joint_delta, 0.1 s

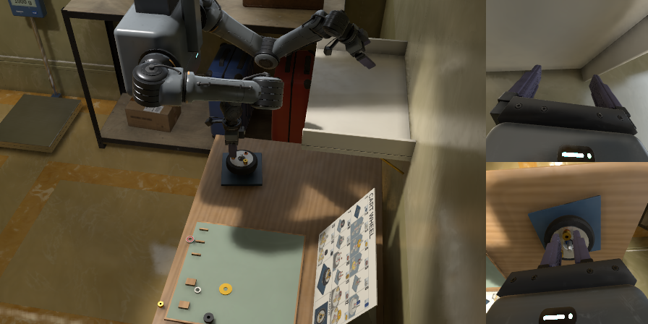R joints 81 -14 -127 108 -59 -18 -158, 204 50 102, 0 0 -100, -13 99 0, 25. L joints 46 12 -18 97 -28 -107 42, 662 243 462, 59 38 -71, -22 92 31, 94. Torso joints 618. Base. Camera 529 -1406 1459, -14 71 -69, 98 18 -2

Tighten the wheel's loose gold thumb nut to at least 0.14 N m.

R488498488484512495485500 B500500500
